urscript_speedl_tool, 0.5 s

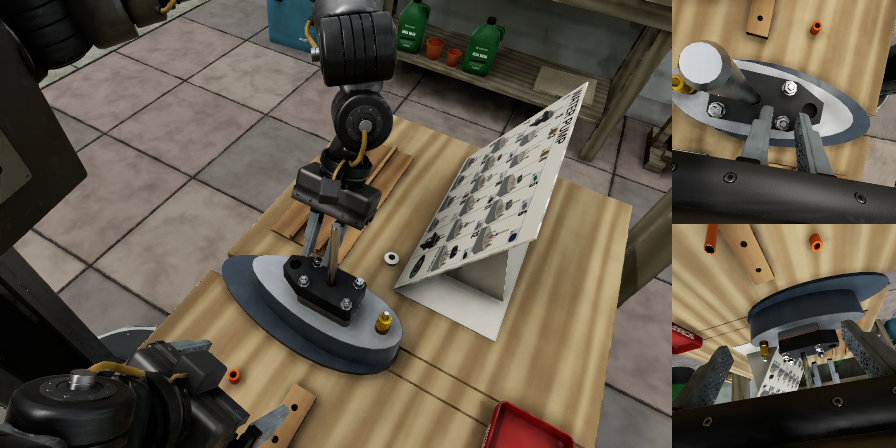R -85 476 158, 35 81 47, -80 0 60, 110. L 1 508 359, -22 90 -38, -87 -1 50, 23. Base. Camera 1468, 4 77 63, 100 -5 0

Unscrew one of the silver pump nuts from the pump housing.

speedl(in_tool([0.000, 0.000, 0.000, 0.00, 0.00, 0.00]), a=5) # right
rq_move(0) # right
speedl(in_tool([-0.011, 0.005, 0.014, 0.00, 0.00, 0.00]), a=5) # left
rq_move(201) # left
set_base([0.000, 0.000, 0.000])
